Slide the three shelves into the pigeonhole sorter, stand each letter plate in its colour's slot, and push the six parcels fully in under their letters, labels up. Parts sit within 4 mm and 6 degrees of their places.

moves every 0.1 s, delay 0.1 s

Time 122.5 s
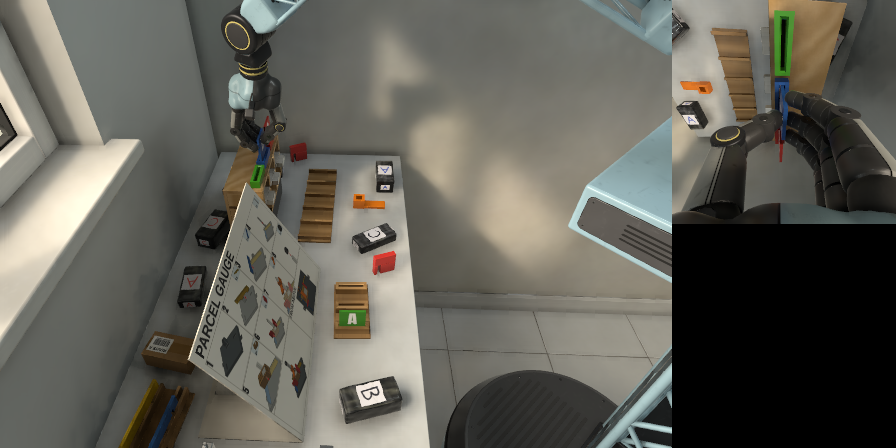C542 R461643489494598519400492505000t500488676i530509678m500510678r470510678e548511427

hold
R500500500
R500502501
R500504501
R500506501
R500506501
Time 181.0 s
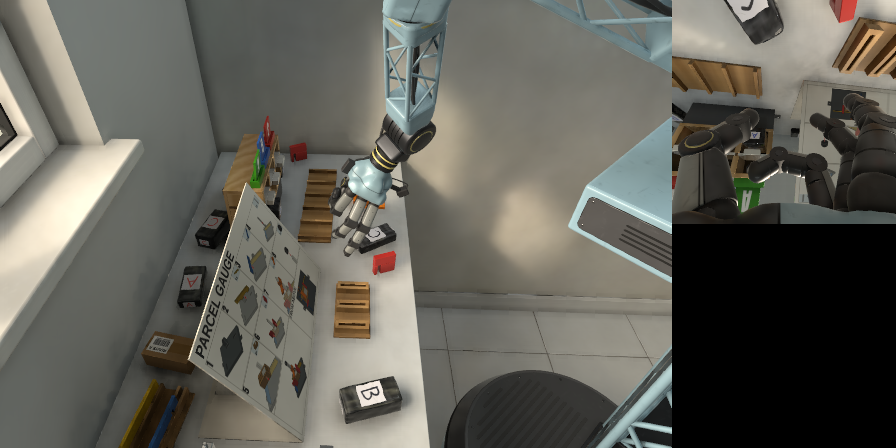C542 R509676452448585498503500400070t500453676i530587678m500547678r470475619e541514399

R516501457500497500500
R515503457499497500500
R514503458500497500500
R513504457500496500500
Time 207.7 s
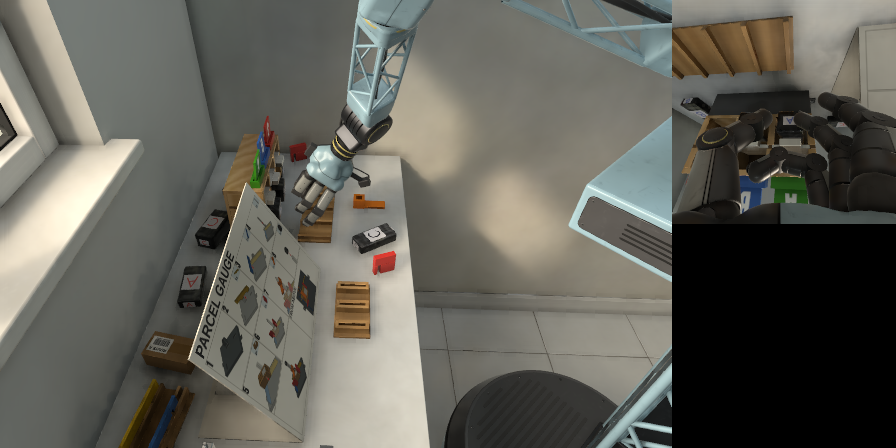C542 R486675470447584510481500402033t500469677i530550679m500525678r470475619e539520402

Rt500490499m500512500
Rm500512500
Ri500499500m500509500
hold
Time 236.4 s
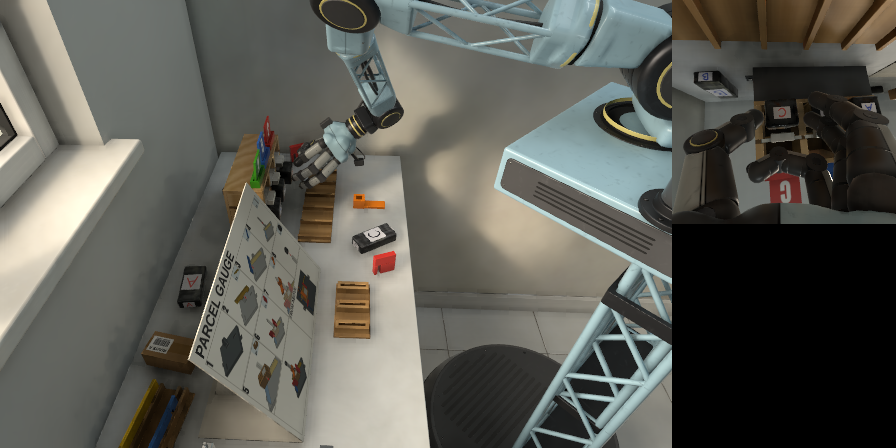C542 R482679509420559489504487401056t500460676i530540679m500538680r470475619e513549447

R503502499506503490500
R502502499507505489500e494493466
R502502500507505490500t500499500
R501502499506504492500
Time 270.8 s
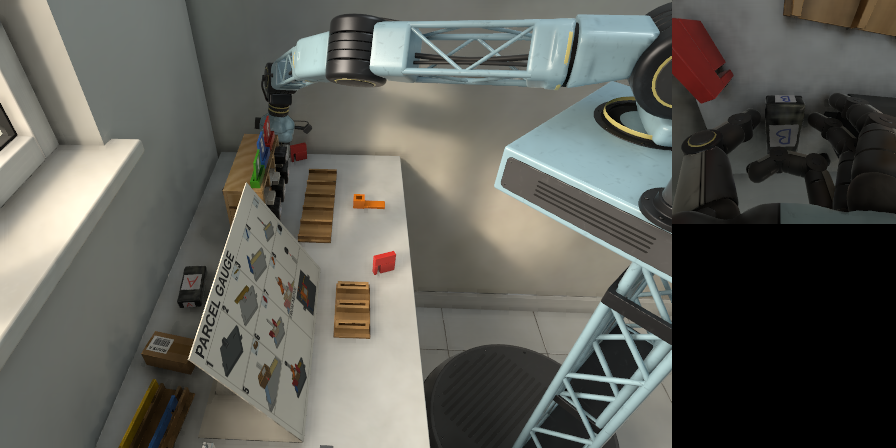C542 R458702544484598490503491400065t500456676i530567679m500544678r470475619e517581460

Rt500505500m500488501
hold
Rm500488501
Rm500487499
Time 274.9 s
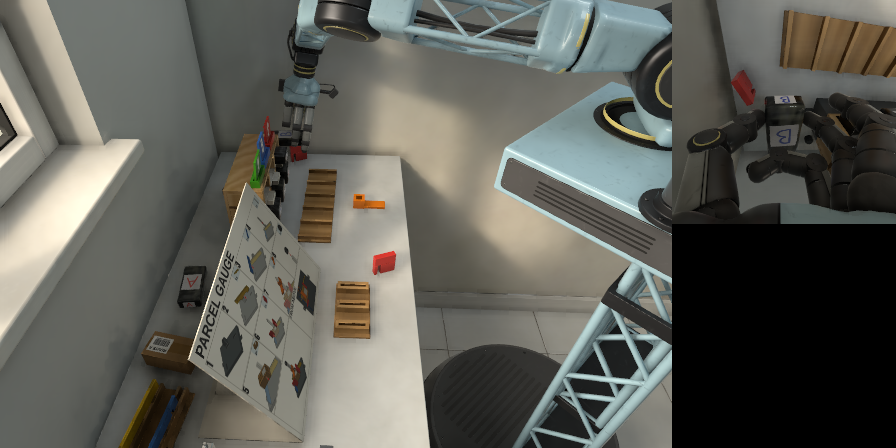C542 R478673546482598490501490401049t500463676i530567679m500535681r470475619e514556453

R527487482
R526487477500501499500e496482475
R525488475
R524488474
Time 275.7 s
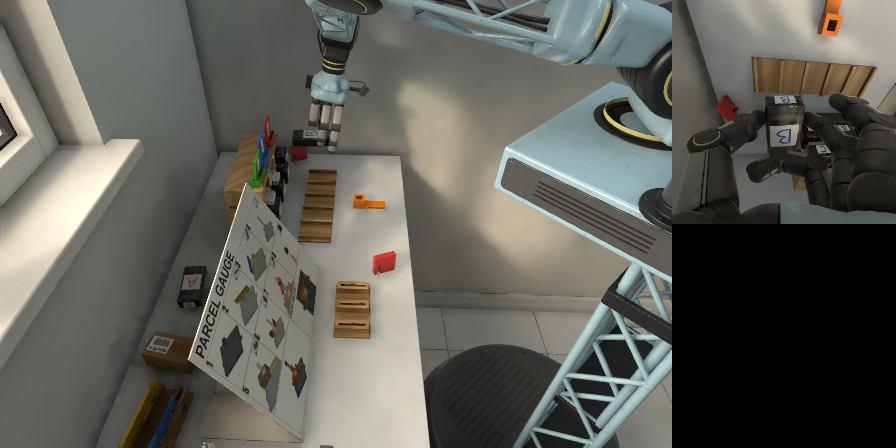C542 R497664528481598490499490401049t500463676i530567679m500535681r470475619e513539436

R505499464e498492469
R504499464
R504500463500501500500
R504499463
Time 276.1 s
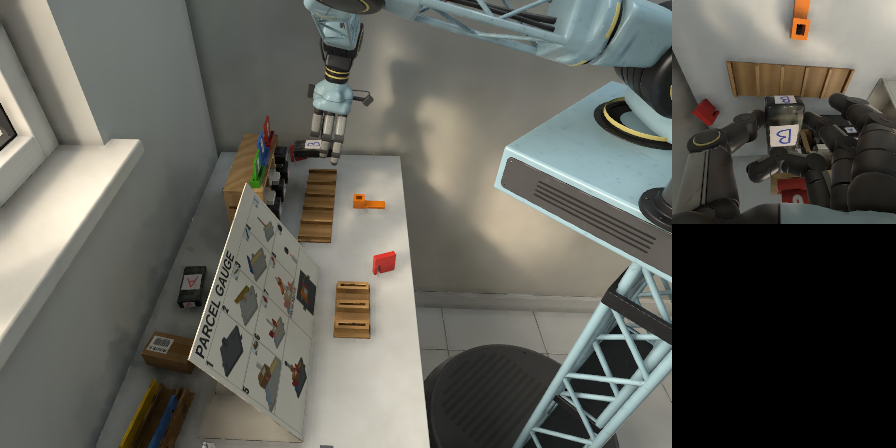C542 R499664514482598490498489401049t500463676i530567679m500535681r470475619e512535424

R503499463
R498498465499501500500
R492499466e503494472
R487498470499501500500e503496474
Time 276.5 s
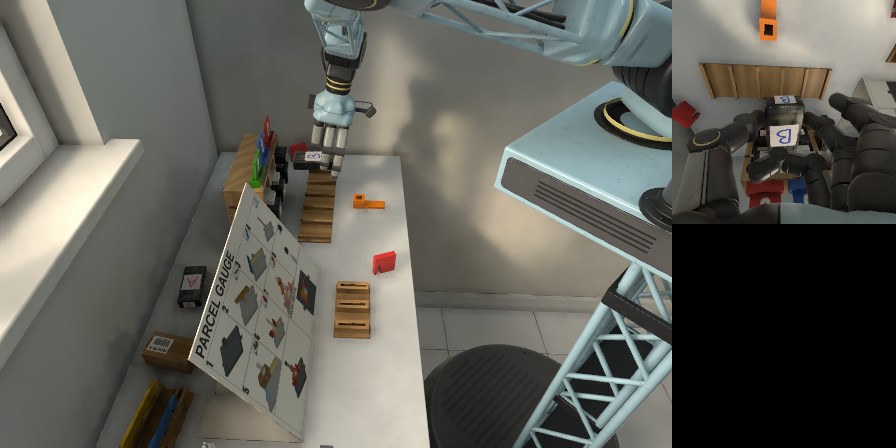C542 R499664499481598490496489401049t500463676i530567679m500535681r470475619e513531412

R484498473499501500500e503496477
R484498481e502497485
R486499488e501500490
R491500495
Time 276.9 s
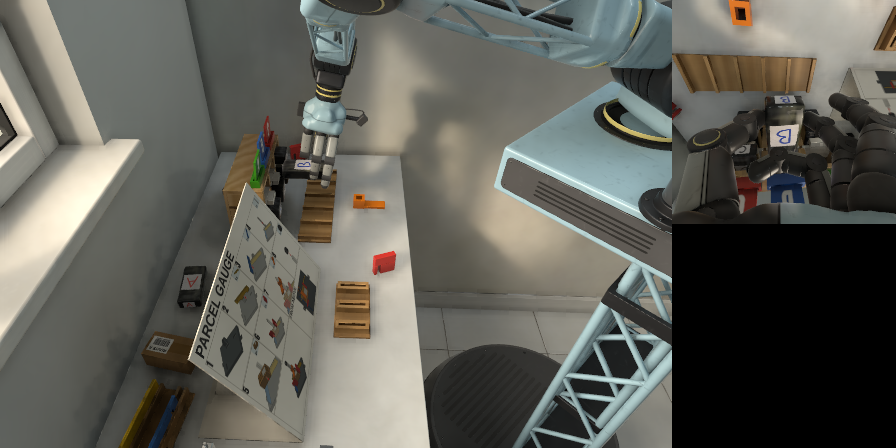C542 R493663490481598490495489401049t500463676i530567679m500535681r470475619e514529403

R496500498
hold
R500500500500500501500
hold
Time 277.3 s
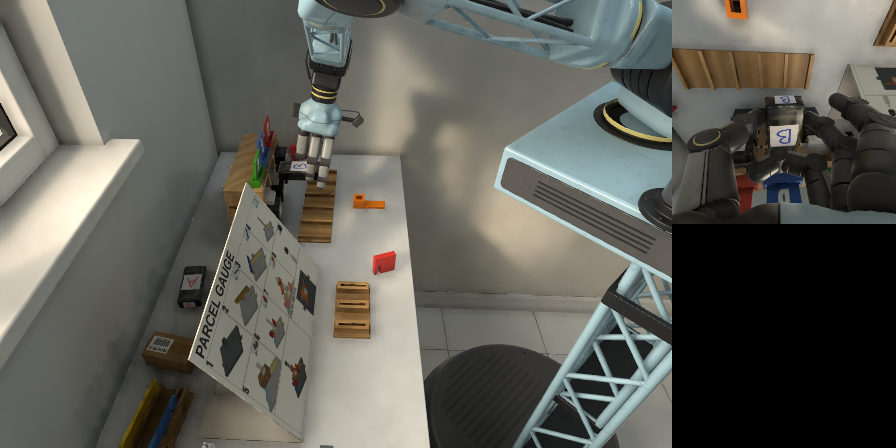C542 R491663489481598490495488401049t500463676i530567679m500535681r470475619e515529402

hold
R501499501
hold
hold
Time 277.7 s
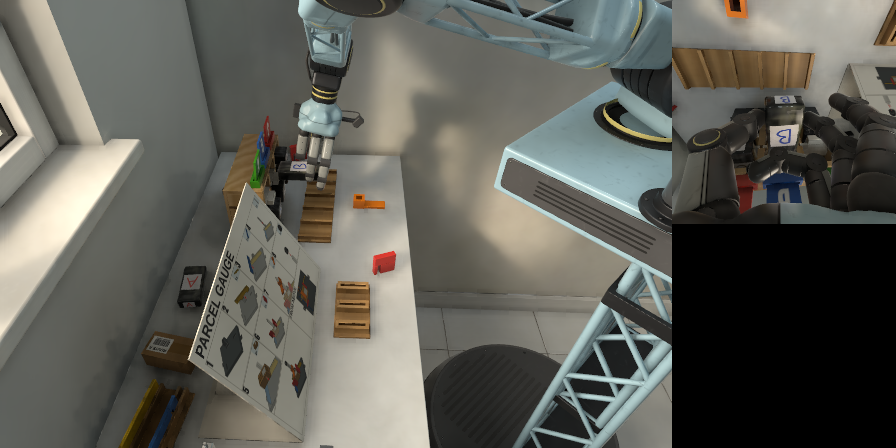C542 R491663489480598490495489401049t500463676i530567679m500535681r470475619e515529402

hold
R498499500
R495499500
R491500500
R489501500
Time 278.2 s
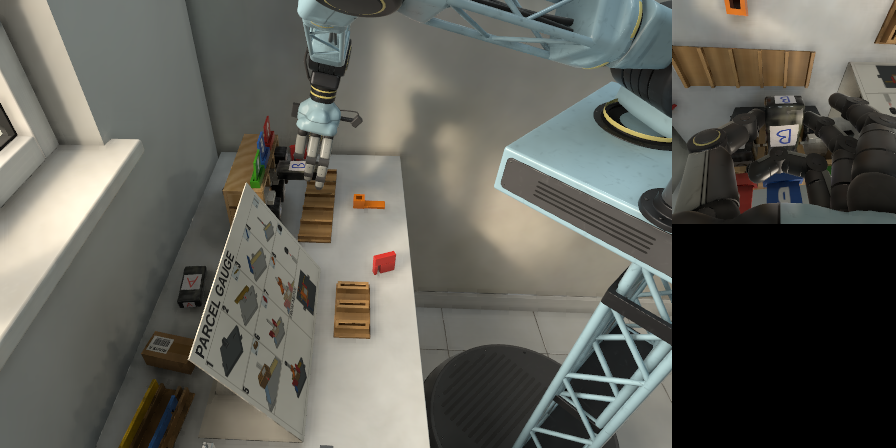C542 R490663489480598490495488401049t500463676i530567679m500535681r470475619e515529402

R488501500
R488500500
R489500500
R489500500
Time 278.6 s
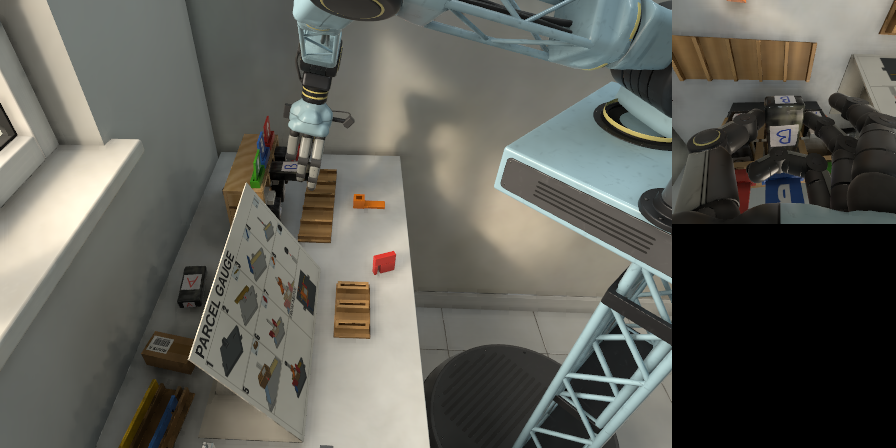C542 R485664489480598490495488401049t500463676i530567679m500535681r470475619e514530402

R488500501
R488500501
R487500501
R488501500
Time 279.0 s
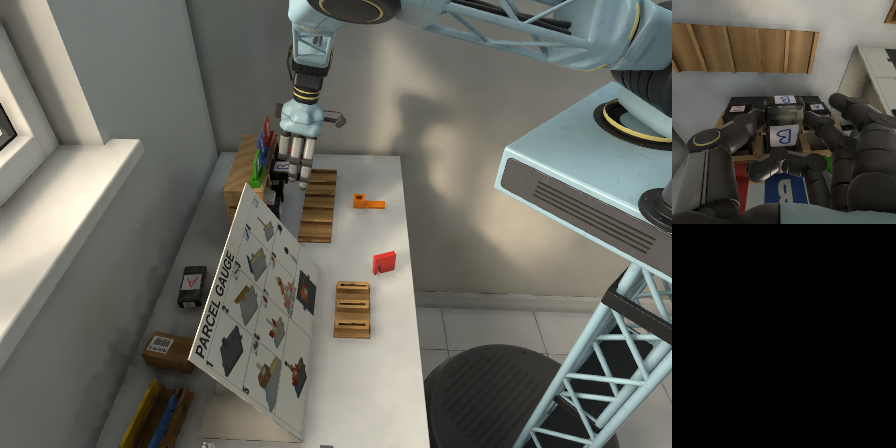C542 R480664489481598490495488401049t500463676i530567679m500535681r470475619e514532402

R490501501
R493500501
R496500501
hold
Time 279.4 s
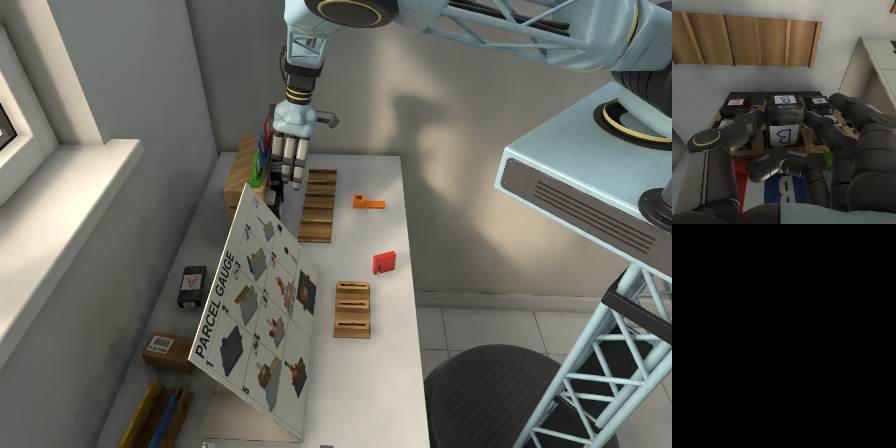C542 R476664489481598490495488401049t500463676i530567679m500535681r470475619e513533403

hold
hold
Rt500496500
R500500500t500494501
R499501500t500494501
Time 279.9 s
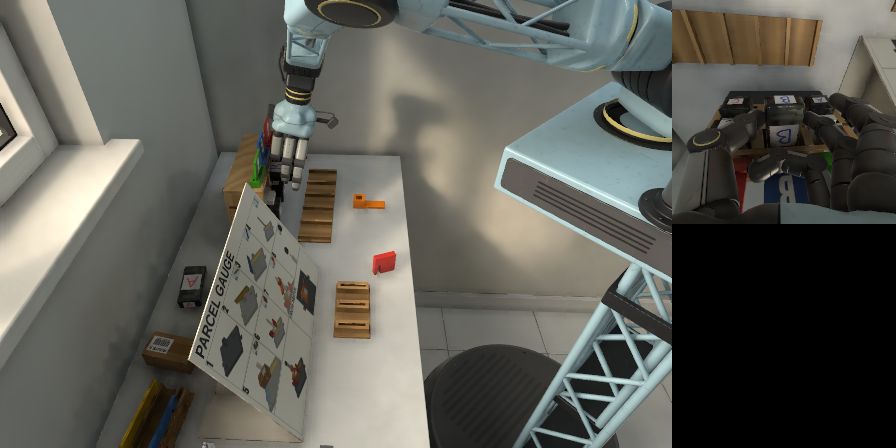C542 R476664489480598490495488401049t500462676i530567679m500535681r470475619e513533403

R499501500t500500499
R499500499t500507499
R499500500t500511498
hold
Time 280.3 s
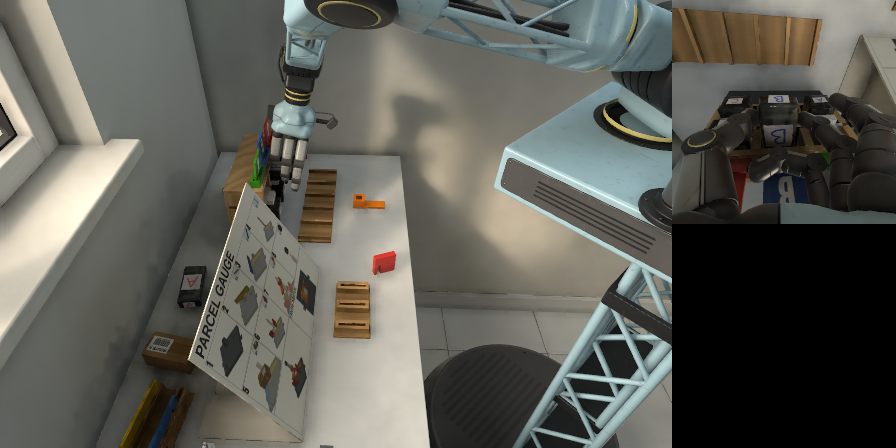C542 R475665489480598490495489401050t500455676i530567679m500528680r470475619e513533403

Rt500508500
Rt500509499
Rt500510499
Rt500511498
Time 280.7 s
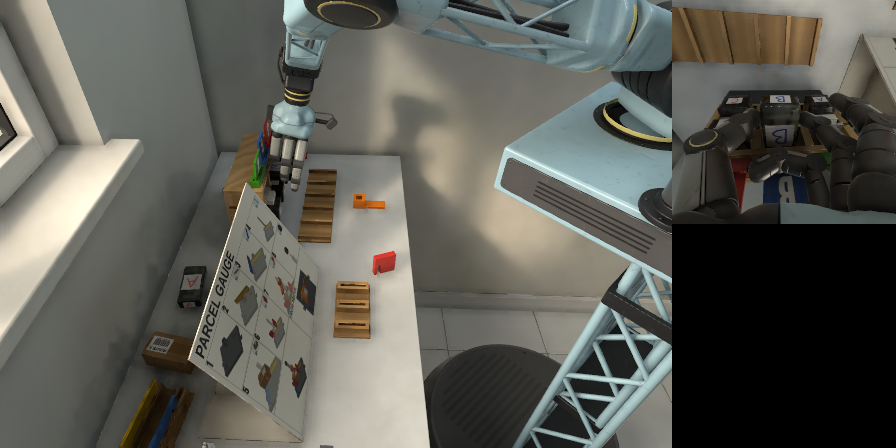C542 R475665489480598490495489401049t500457676i530567679m500530680r470475619e513534403

hold
Rt500511498
R500500499
R499500499
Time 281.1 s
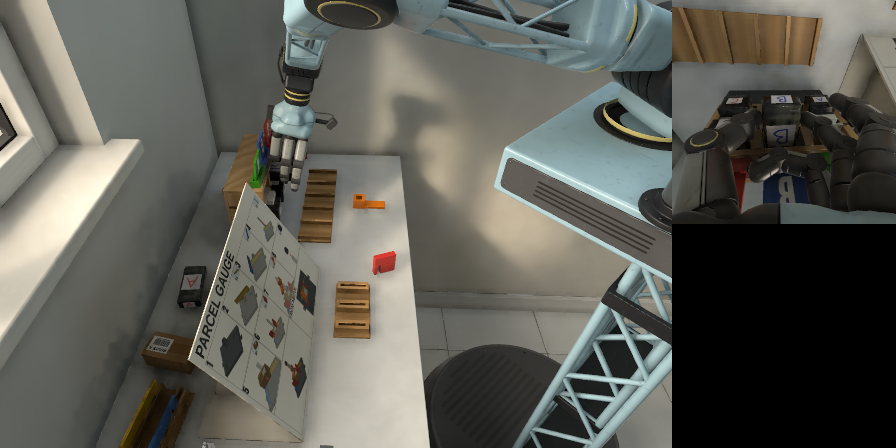C542 R475665489480597490495489401049t500459676i530567679m500531680r470475619e513533403

R498500498
R498499498
R498499498
R498499498
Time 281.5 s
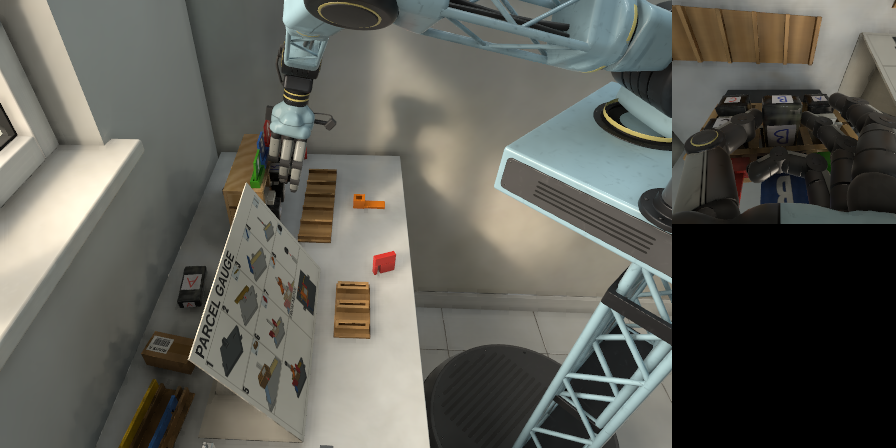C542 R474665488480598490495489401049t500460676i530567679m500532680r470475619e513534403

hold
hold
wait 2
Rt500492500m500505500
Rt500491501
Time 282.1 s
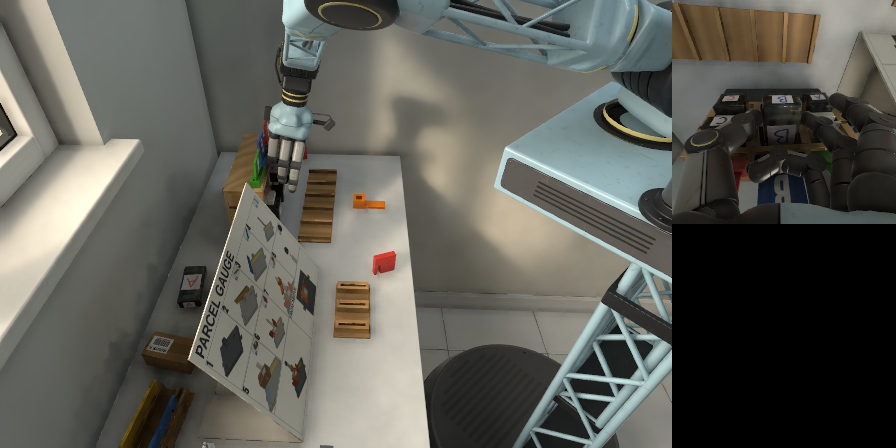C542 R474665488480597490495489401049t500460676i530567679m500532680r470475619e513533402

Rt500490501m500505501
Rt500492500m500504500
Rt500494499m500503499
Rt500496498m500503499
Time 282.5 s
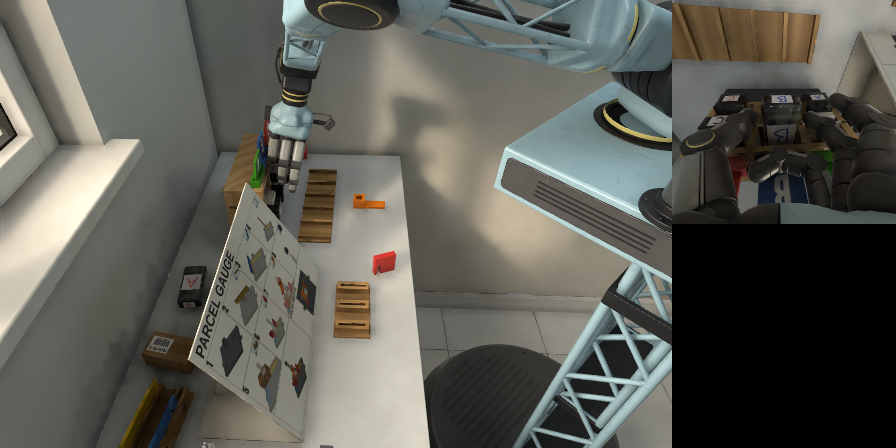C542 R474665488480597490495489401063t500451677i530567679m500537681r470475619e513533402

Rt500500498
Rt500503499
Rt500504500m500501500
Rt500503501m500502499
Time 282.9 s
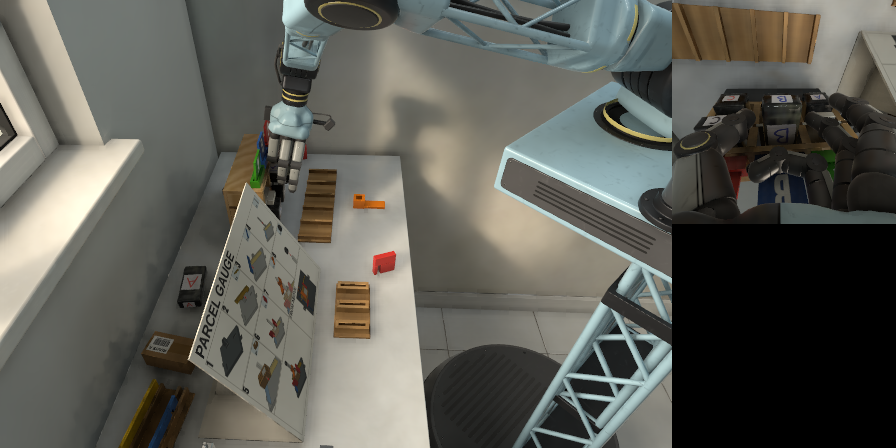C542 R474665488480597490495489401068t500449675i530567679m500540680r470475619e513533402

hold
Rm500502499
Rm500501499
R501500500
R504500500
R508500500e500501498
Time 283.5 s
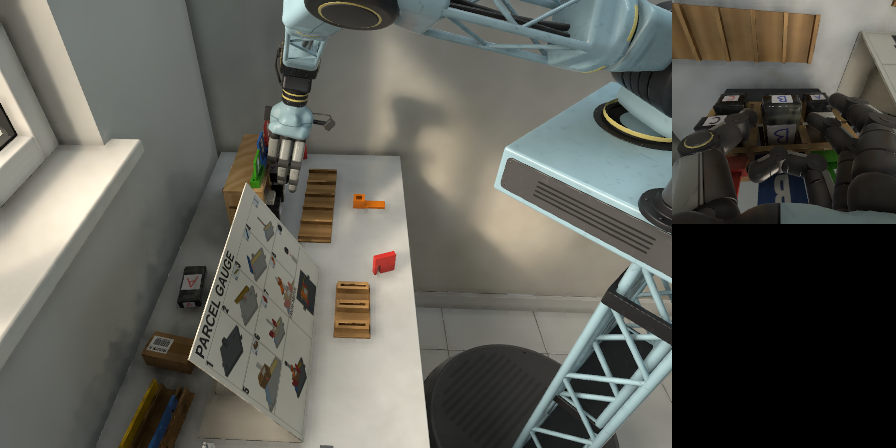C542 R474665488480597490495489401067t500451676i530567679m500542679r470475619e513533402

R512500500
R513501500
R513501500
R514500500
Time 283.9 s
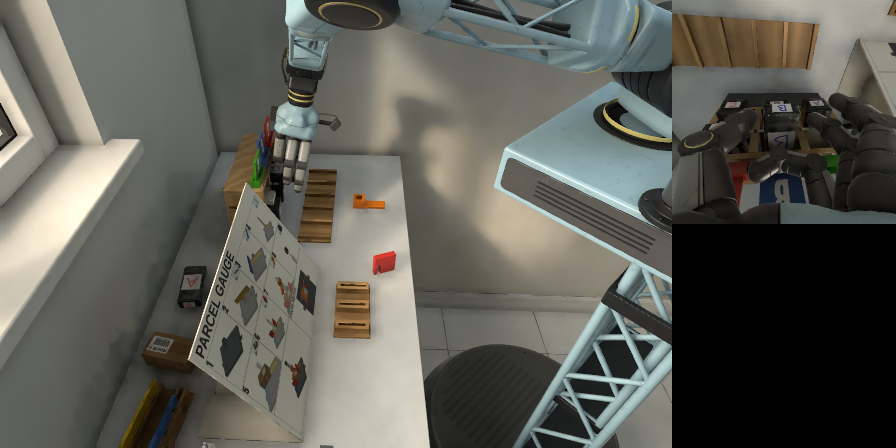C542 R478665488480597490495489401067t500452676i530567679m500542678r470475619e513533401

R515499500
R514501500502500501500
R511503501506500503500
R508504501509500504500
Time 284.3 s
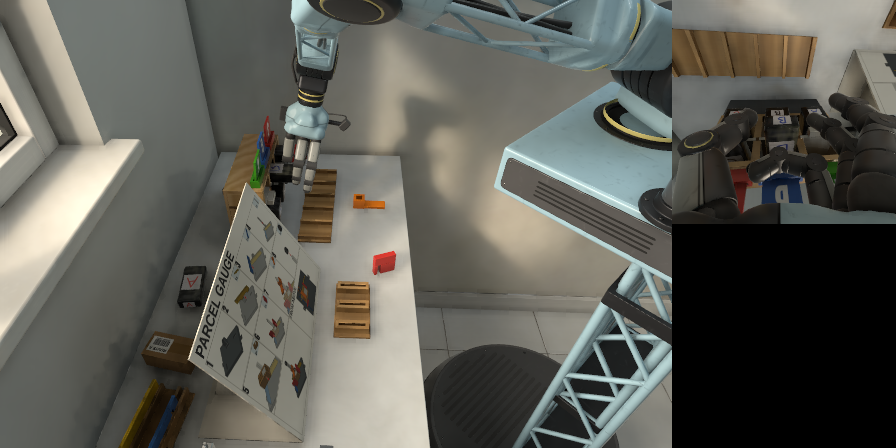C542 R483665488480597491495489401067t500452676i530567679m500542678r470475619e514531401

R506503500508500503500
R505502500506500502500
hold
hold
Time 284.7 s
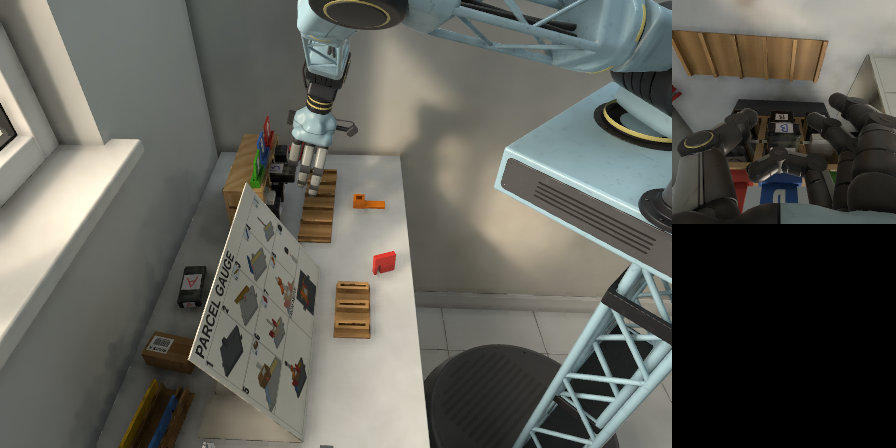C542 R486666488475597500496499400067t500452676i530567679m500542678r470475619e515531396

hold
Rt500521500m500489501
Rt500518501m500490501
Rt500518501m500489501
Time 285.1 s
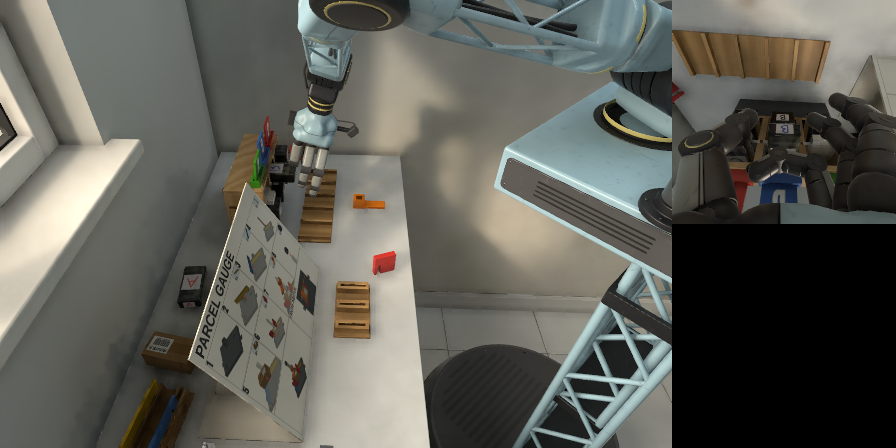C542 R486667488475597501496500400061t500455676i530567679m500540679r470475619e515531395

Rt500519500m500488500
Rt500515499m500488499
Rm500487499
hold
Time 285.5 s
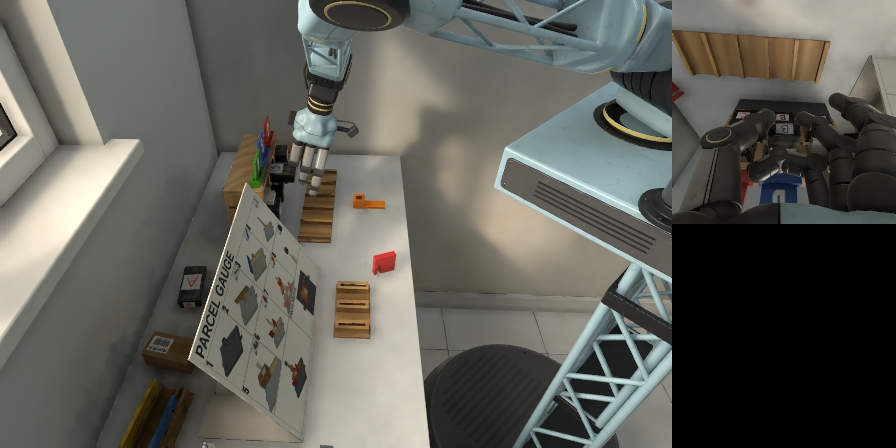C542 R486667488475597501496500400023t500478677i530567679m500525679r470475619e515531395

hold
hold
R498500500
R497500500
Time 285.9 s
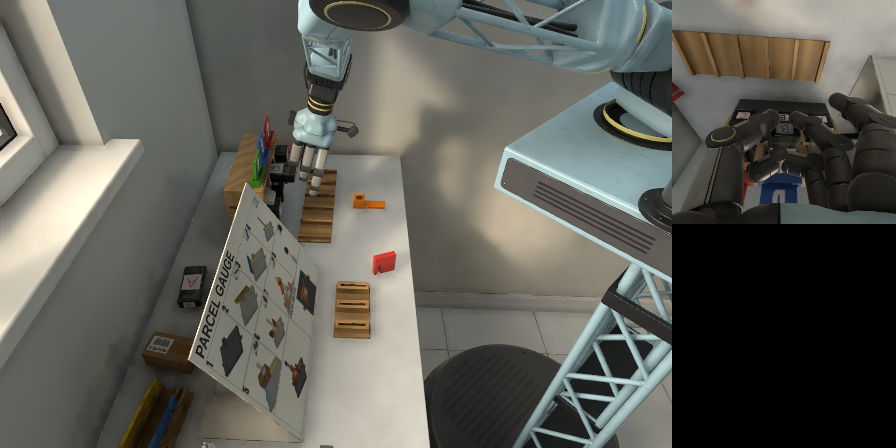C542 R486667488475597501496500400011t500483676i530567679m500516679r470475619e515531395

R494500500
R492500500
R491499500
R491499500e499504498
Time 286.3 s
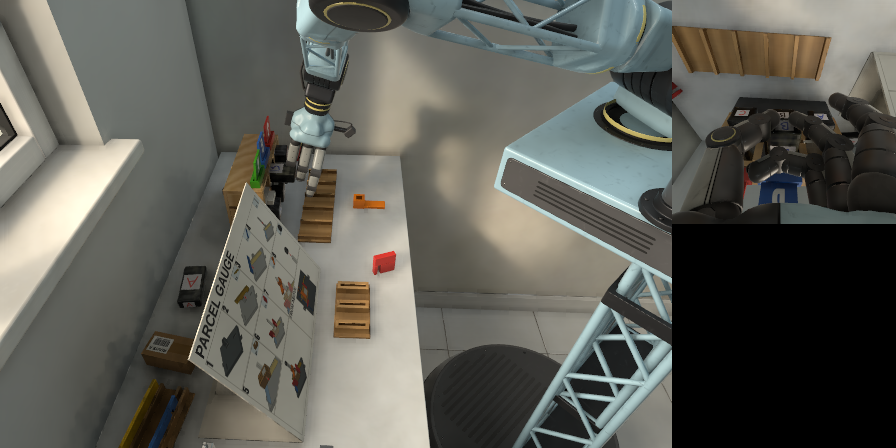C542 R484667488475597501496500400010t500483676i530567679m500516678r470475619e515532395

R492499500
R492500500
R492500501
R492500501
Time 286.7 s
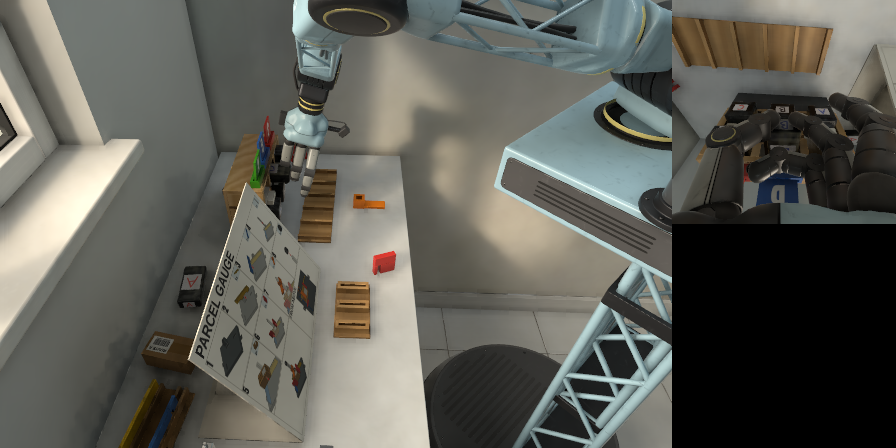C542 R481666488475597501496500400010t500483676i530567679m500516678r470475619e515533394

R492499501
R491499501
R491499502
R492500502
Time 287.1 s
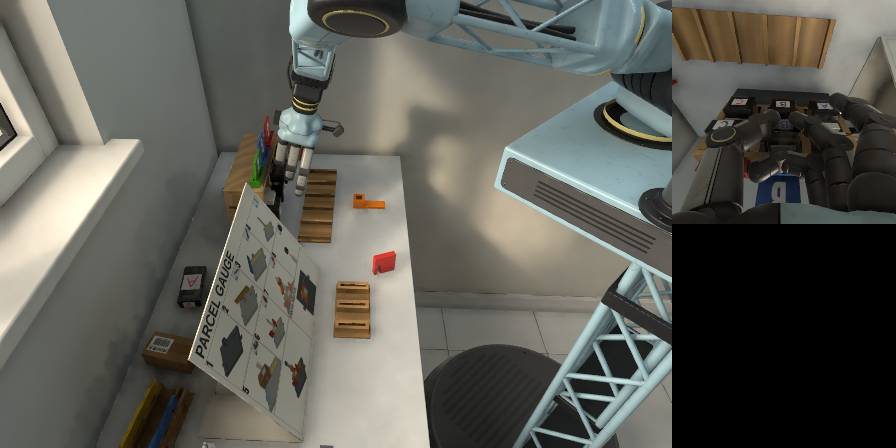C542 R477666489475597501496500400010t500483676i530567679m500516678r470475619e514533395

R494500501
R495500500t500501500m500500499
R495500500
Rm500500499
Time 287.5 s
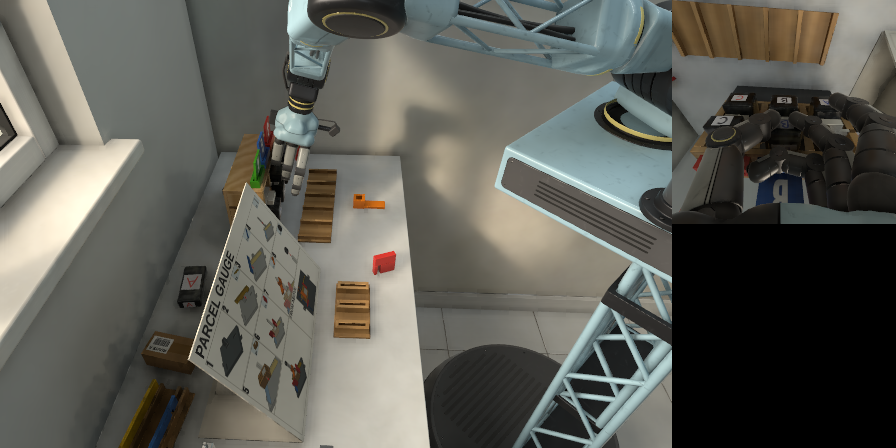C542 R475666489475597501495500400010t500483676i530567679m500517678r470475619e514534395

hold
Rt500499501m500498499
Rt500498501m500497499
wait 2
R498500499
R502500499
R506500499
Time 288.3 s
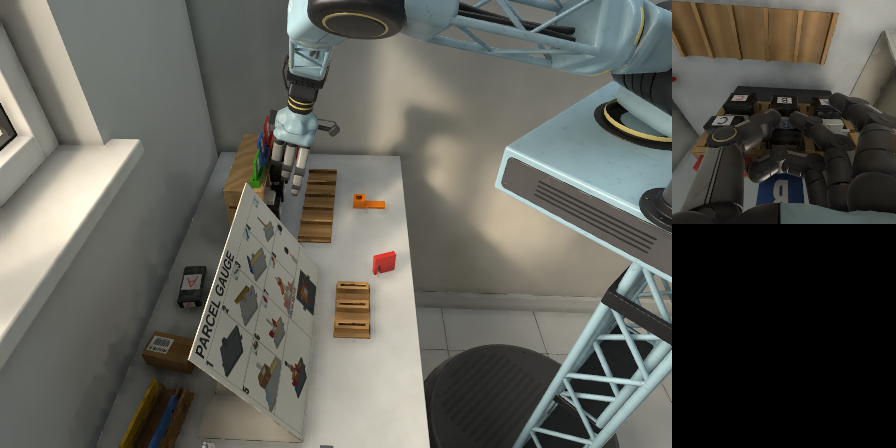C542 R475666489476597501495500400009t500484676i530567679m500517677r470475619e514534395

R510500500m500501502
R511500499t500500499m500501501
R509500499
hold
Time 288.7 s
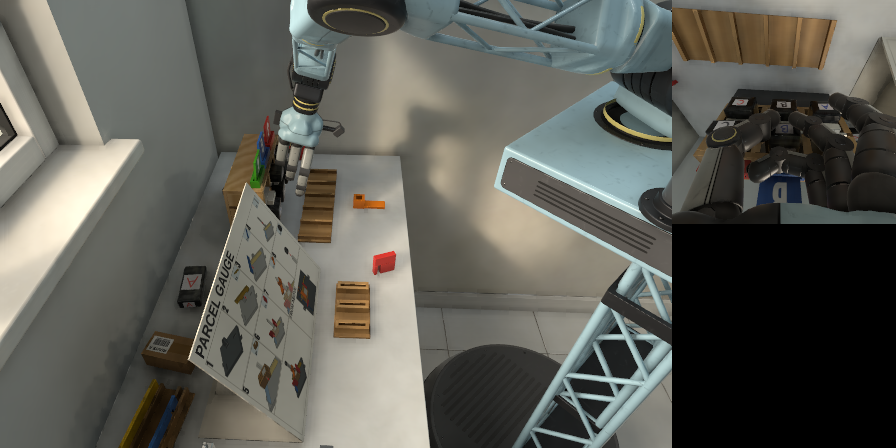C542 R478666489475597501496500400010t500483676i530567679m500517678r470475619e514533395

hold
hold
Rt500500501
Rt500486501m500510500
Rt500481501
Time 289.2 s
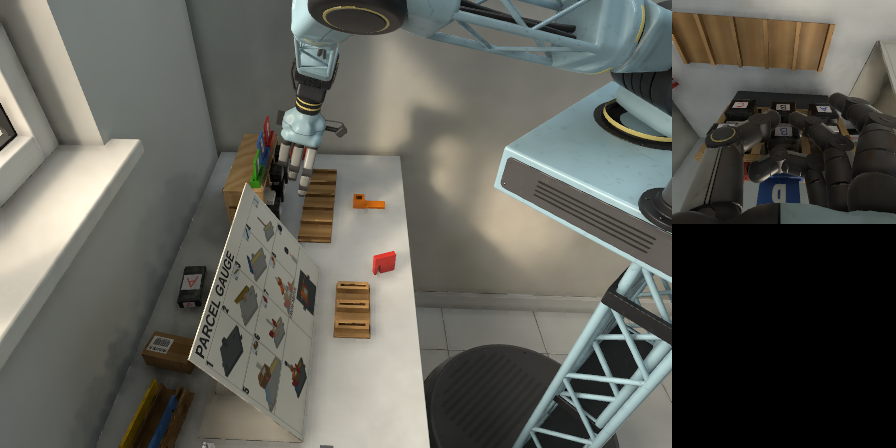C542 R479666489475597501496500400010t500483675i530567679m500516678r470475619e514533395

Rt500482500m500511500
Rt500482499m500512500
Rm500512500
Rm500513500
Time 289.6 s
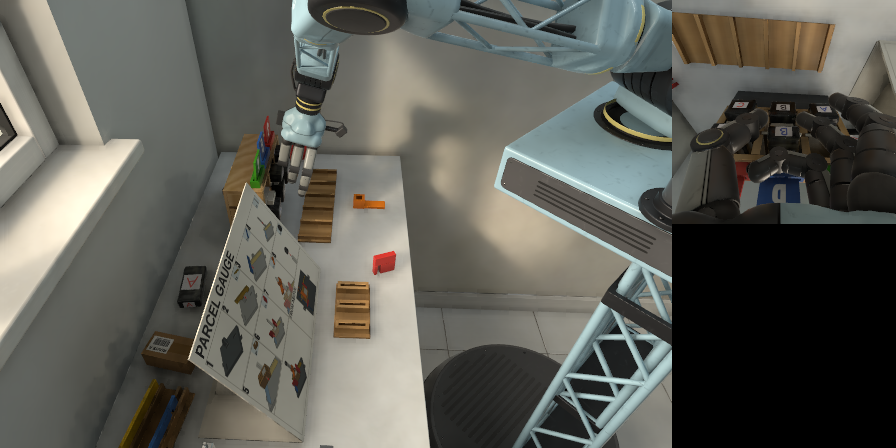C542 R479666489475597501496500400042t500464676i530567679m500529678r470475619e514533395

Rt500496500m500511500
hold
Rm500504500
hold
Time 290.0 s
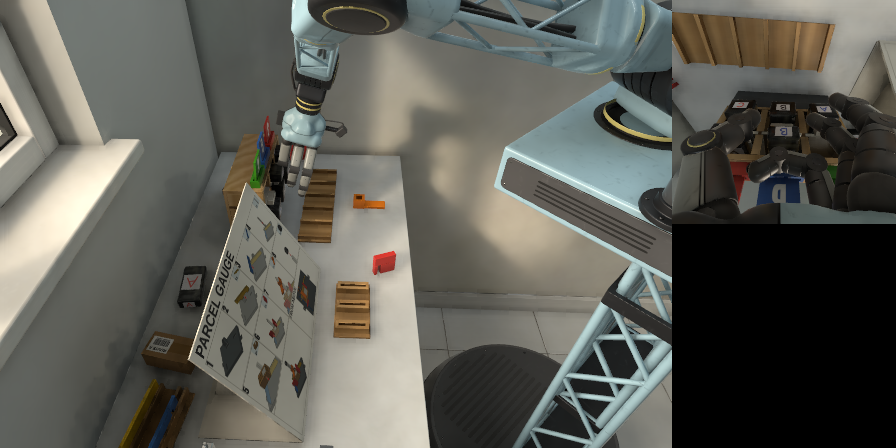C542 R479666489475597501496500400064t500456676i530567679m500543678r470475619e514533395

hold
R500500505
R500500510
R501501516e497506510
R501500520e496507514
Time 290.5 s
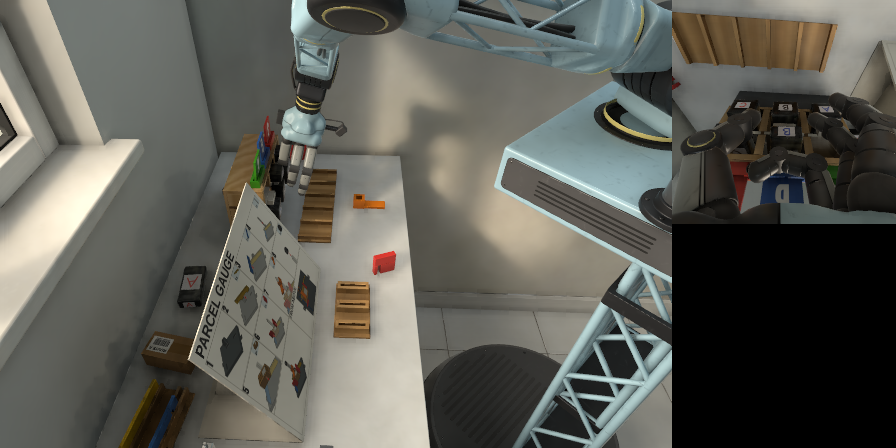C542 R479667490475597501496500400065t500456676i530567679m500544678r470475619e514533397

R502500522
R502499523
R503500523
R503498522
